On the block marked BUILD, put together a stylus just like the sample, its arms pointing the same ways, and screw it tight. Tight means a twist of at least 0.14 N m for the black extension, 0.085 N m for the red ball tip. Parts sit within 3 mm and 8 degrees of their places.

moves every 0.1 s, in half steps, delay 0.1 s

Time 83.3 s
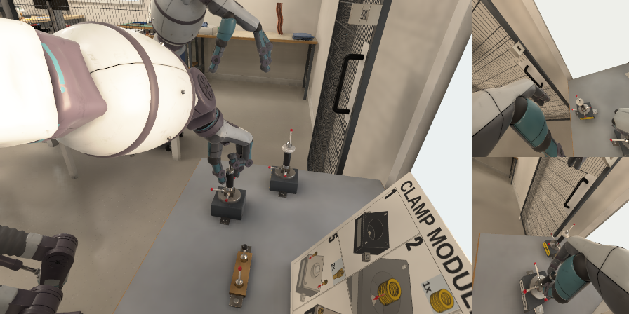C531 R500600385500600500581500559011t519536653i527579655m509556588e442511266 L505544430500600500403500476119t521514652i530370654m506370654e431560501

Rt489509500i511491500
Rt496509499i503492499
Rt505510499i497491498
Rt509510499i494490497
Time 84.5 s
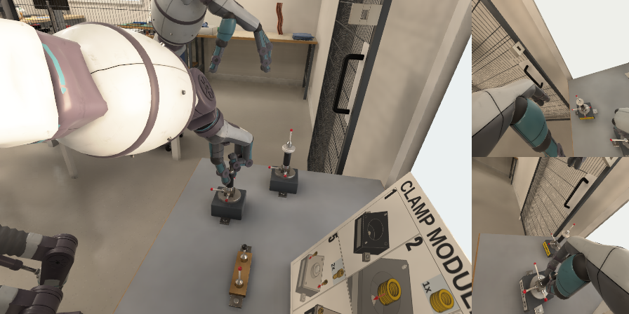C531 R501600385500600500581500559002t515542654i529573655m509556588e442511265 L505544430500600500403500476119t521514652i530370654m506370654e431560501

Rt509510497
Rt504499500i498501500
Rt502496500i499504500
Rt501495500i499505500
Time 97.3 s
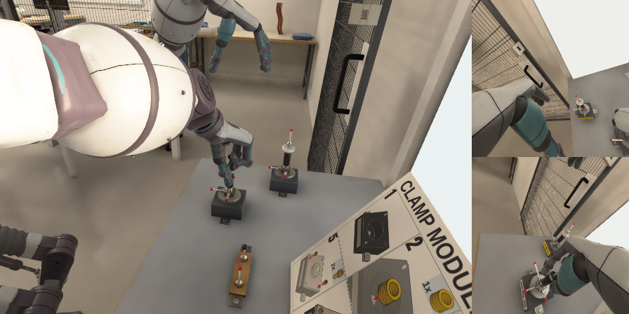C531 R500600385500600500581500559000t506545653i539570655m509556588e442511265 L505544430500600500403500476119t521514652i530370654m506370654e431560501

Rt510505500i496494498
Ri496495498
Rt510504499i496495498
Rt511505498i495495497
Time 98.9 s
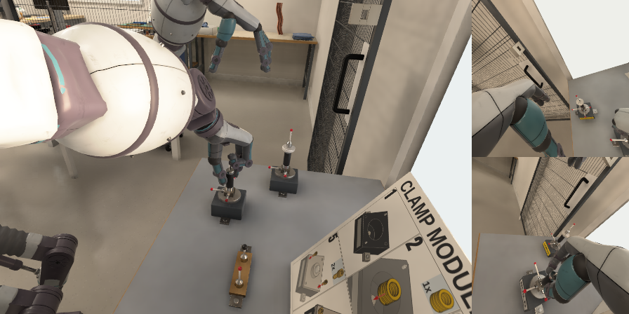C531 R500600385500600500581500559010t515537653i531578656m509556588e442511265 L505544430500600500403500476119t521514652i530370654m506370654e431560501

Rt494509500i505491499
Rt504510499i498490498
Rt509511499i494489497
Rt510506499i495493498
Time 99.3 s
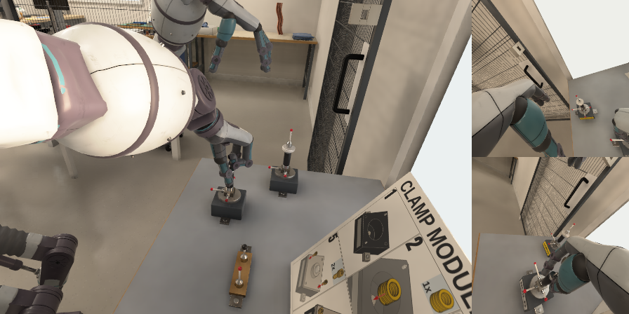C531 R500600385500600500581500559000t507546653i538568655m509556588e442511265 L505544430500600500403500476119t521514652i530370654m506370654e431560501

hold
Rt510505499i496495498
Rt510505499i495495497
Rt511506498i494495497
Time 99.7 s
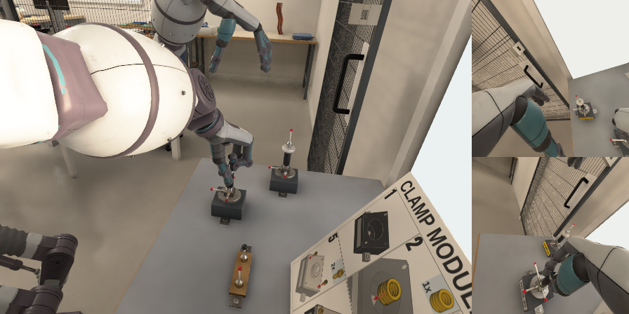C531 R501600385500600500581500559000t510545653i535569655m509556588e442511265 L505544430500600500403500476119t521514652i530370654m506370654e431560501

Rt512506498i494494497
Rt512508497i494493497
Rt511509497i495491497
Rt510510497
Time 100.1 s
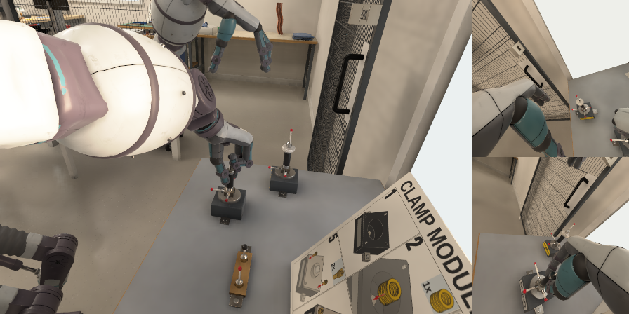C531 R501600385500600500581500559003t516541654i528574656m509556588e442511265 L505544430500600500403500476119t521514652i530370654m506370654e431560501

Rt504499500i498501500
Rt502497500i499503500
Rt501495499i499505499
Rt498497499i502503499
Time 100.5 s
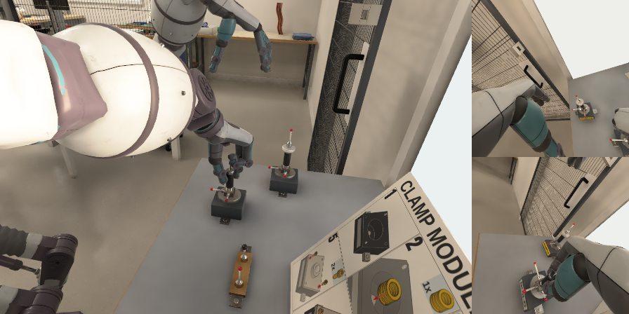C531 R500600385500600500581500559008t522538654i523577656m509556588e442511265 L505544430500600500403500476119t521514652i530370654m506370654e431560501

Rt492499500i508500500
Rt486505500i513496500
Rt485508500i514492500
Rt491509500i508492500
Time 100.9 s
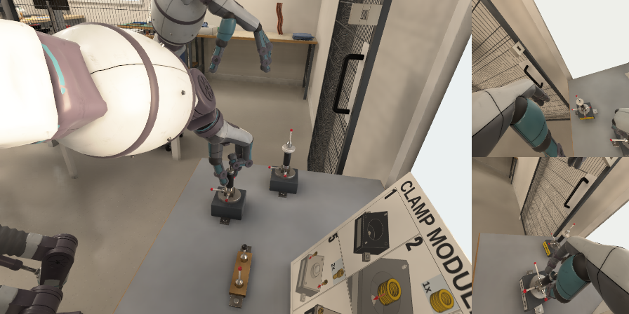C531 R500600385500600500581500559007t511538653i534576655m509556588e442511265 L505544430500600500403500476119t521514652i530370654m506370654e431560501

Rt500509500i501491499
Rt507510500i495490498
Rt510510499i494489497
Rt509505499i495494498
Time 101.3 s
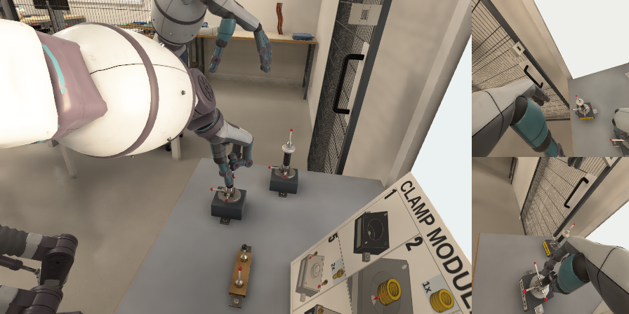C531 R500600385500600500581500559000t508547654i537567655m509556588e442511265 L505544430500600500403500476119t521514652i530370654m506370654e431560501

Rt510505499i496495498
Rt510505499i495495498
Rt511506498i495495497
R500502500t511506498i495494497
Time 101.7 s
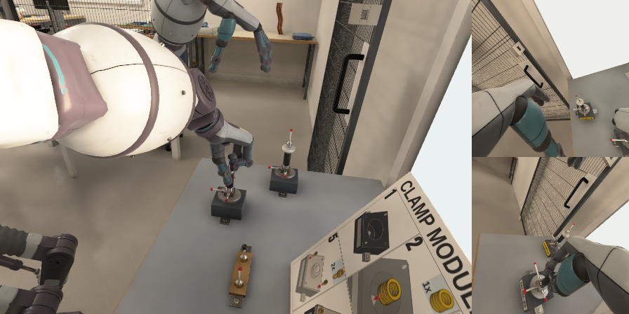C531 R501600385500600500581500559000t512545654i533570656m509556588e442511265 L505544430500600500403500476119t521514652i530370654m506370654e431560501

Rt511507497i495493496
Rt511508497i495492497
Rt510509497i496491497
Rt509510497i498491497
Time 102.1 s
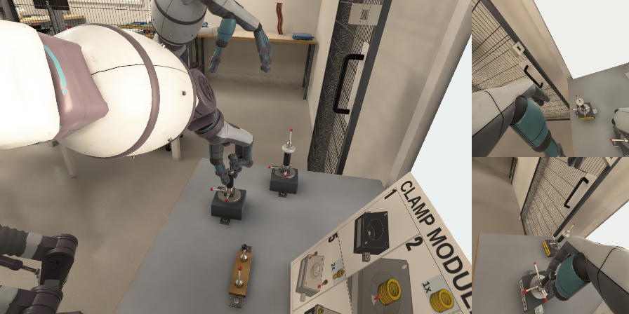C531 R501600385500600500581500559003t518541653i526574655m509556588e442511266 L505544430500600500403500476119t521514652i530370654m506370654e431560501

Rt503498500i498502500
Rt502495500i499505500
Rt500495500
Rt494497500i505502500
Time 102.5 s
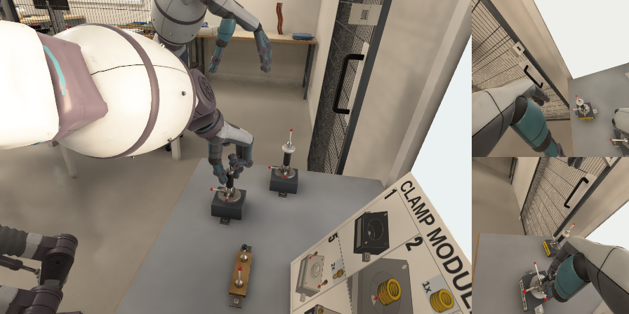C531 R501600385500600500581500559008t523538653i524577655m509556588e442511265 L505544430500600500403500476119t521514652i530370654m506370654e431560501

Rt487502500i511498500
Rt484507500i514493500
Rt489509500i511492500
Rt497509499i504492499
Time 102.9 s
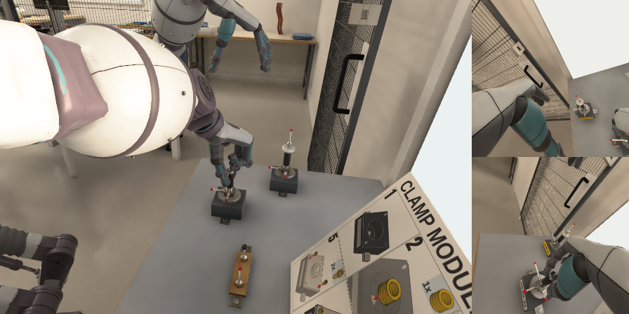C531 R500600385500600500581500559007t510538654i534576655m509556588e442511266 L505544430500600500403500476119t521514652i530370654m506370654e431560501

Rt505510499i497490498
Rt509511499i494489497
Rt509506500i495493498
Rt509505500i496495498
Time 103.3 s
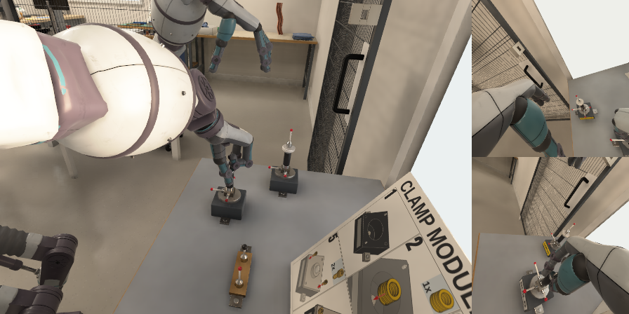C531 R500600385500600500581500559000t509547653i536567655m509556588e442511266 L505544430500600500403500476119t521514652i530370654m506370654e431560501

R500500500t509505499i496495498
Rt510505498i495495497
Rt511505498i495495497
Rt511506498i494494497
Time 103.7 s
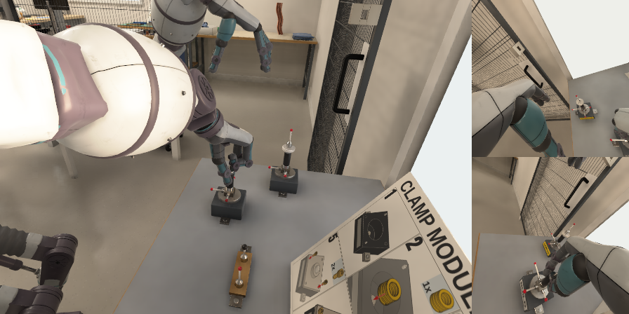C531 R500600385500600500581500559000t511545653i534570655m509556588e442511265 L505544430500600500403500476119t521514652i530370654m506370654e431560501

Rt511507497i494493497
Rt511508497i495492497
hold
Rt503499500i498501500
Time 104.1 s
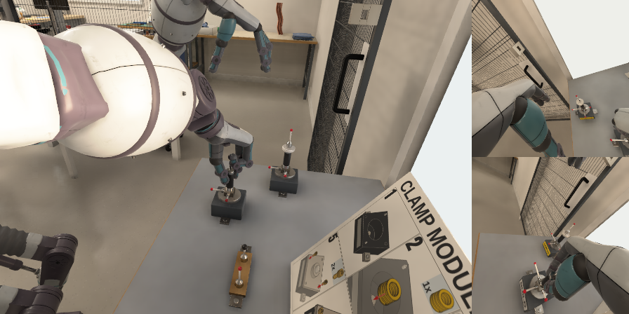C531 R501600385500600500581500559003t521541653i525574655m509556588e442511266 L505544430500600500403500476119t521514652i530370654m506370654e431560501

Rt501496500i499504500
Rt501495500i499505500
Rt497496500i503503500
Rt490500500i509500500
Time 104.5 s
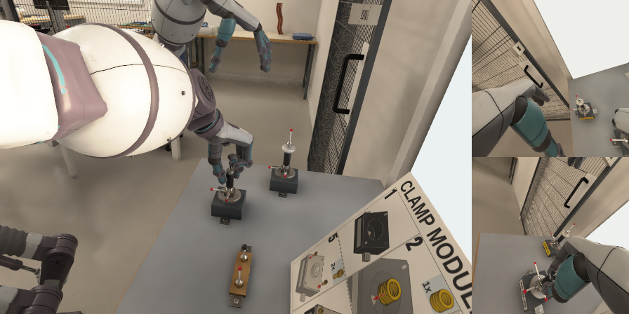C531 R500600385500600500581500559009t522538653i523578655m509556588e442511265 L505544430500600500403500476119t521514652i530370654m506370654e431560501

Rt485505500i514495500
Rt486509500i513492500
Rt493509500i507491500
Rt502510499i499491498
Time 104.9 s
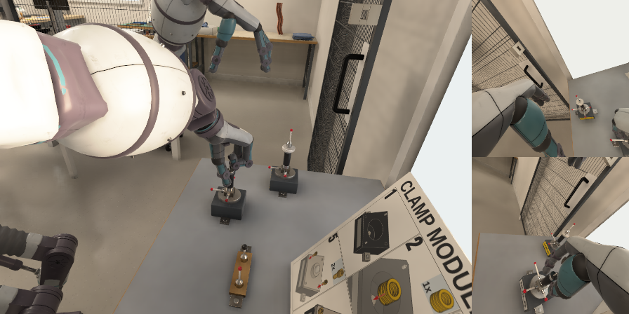C531 R500600385500600500581500559002t506542654i539573656m509556588e442511265 L505544430500600500403500476119t521514652i530370654m506370654e431560501

Rt508510499i494489497
Rt509509499i494490497
Rt509505500i496494499
Rt510505499i496495498
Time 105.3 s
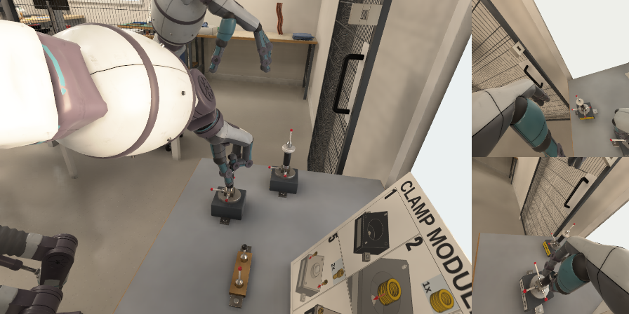C531 R500600385500600500581500559000t508547653i536567655m509556588e442511265 L505544430500600500403500476119t521514652i530370654m506370654e431560501

Rt511505498i496495497
Rt511505498i494495497
Rt512506498i494494497
Rt511507498i494493497
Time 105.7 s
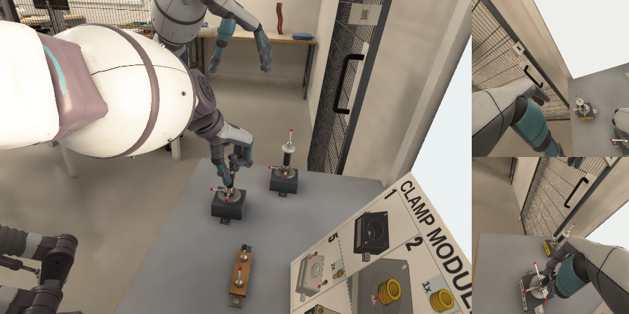C531 R501600385500600500581500559000t512544653i533570655m509556588e442511265 L505544430500600500403500476119t521514652i530370654m506370654e431560501

Rt511509497i495492497
Rt510510497
hold
Rt503497500i499503500
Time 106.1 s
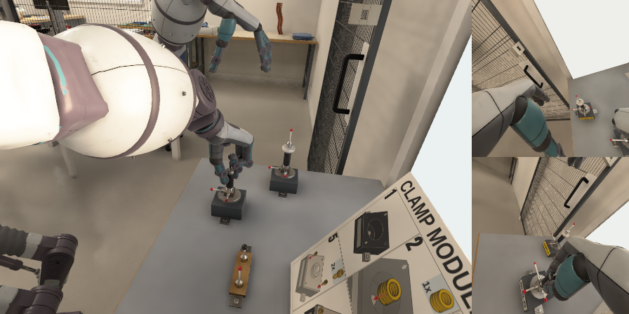C531 R501600385500600500581500559004t520541653i525574655m509556588e442511265 L505544430500600500403500476119t521514652i530370654m506370654e431560501

Rt502495500i499505500
Rt499495500i500504500
Rt493498500i506501500
Rt486503500i512497500
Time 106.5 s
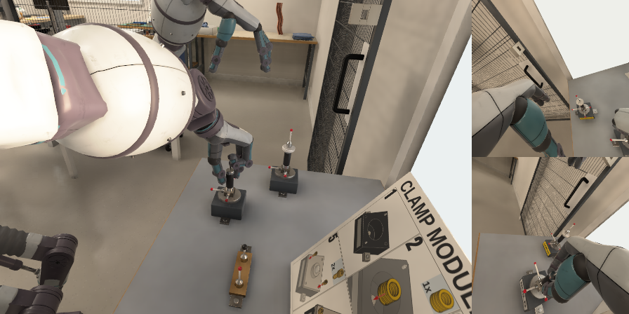C531 R500600385500600500581500559011t522536654i524579655m509556588e442511265 L505544430500600500403500476119t521514652i530370654m506370654e431560501

Rt485508500i514493500
Rt490509499i510492499
Rt498510499i502491499
Rt506510499i496490498
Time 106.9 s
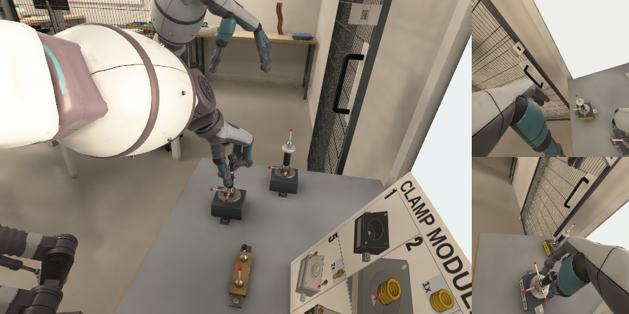C531 R500600385500600500581500559000t506543653i540571655m509556588e442511266 L505544430500600500403500476119t521514652i530370654m506370654e431560501

Rt509510499i494489497
Rt509505500i495494498
Rt509505500
Rt510505499i496495498
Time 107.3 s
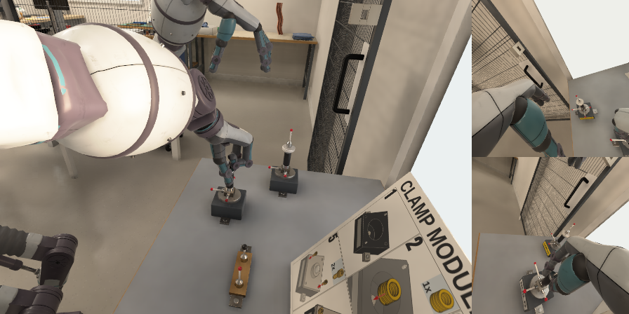C531 R500600385500600500581500559000t509547653i536568655m509556588e442511265 L505544430500600500403500476119t521514652i530370654m506370654e431560501

Rt510505498i495495497
Rt511505498i494494497
Rt511506498i494493497
Rt511507497i495492497
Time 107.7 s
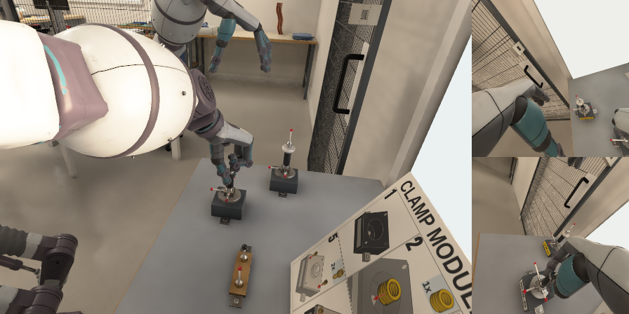C531 R501600385500600500581500559000t514543653i530572655m509556588e442511266 L505544430500600500403500476119t521514652i530370654m506370654e431560501

Rt510509497i496492497
Rt509510497
Rt504498500i498502500
Rt502495500i499504500
